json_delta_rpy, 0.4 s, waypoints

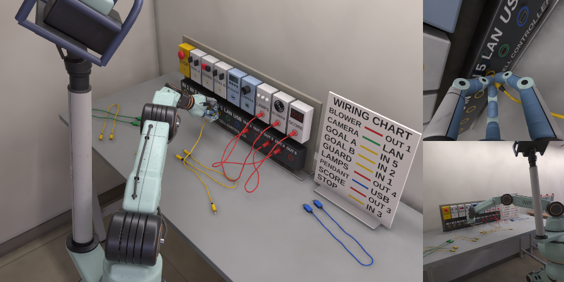R 579 569 83, 80 3 -60, -60 -2 -80, 4, tips 0 -7 143, 12 3 145, -11 4 144. Base. Camera -272 -687 1044, 45 67 -59, 83 -56 -1

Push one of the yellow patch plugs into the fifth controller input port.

{"arm": {"position": {"x": 1.7, "y": 0.2, "z": -0.8}, "rotation": {"roll": 0.0, "pitch": -0.1, "yaw": 0.0}, "grip": 0.10, "thumb": {"thumb_x": 0.0, "thumb_y": -6.0, "thumb_z": 0.2}, "index": {"index_x": 4.9, "index_y": 3.2, "index_z": 0.3}, "middle": {"middle_x": -4.7, "middle_y": 3.3, "middle_z": 0.3}}, "base": {"forward": 0.1, "left": 0.0, "turn_left": 0.0}}
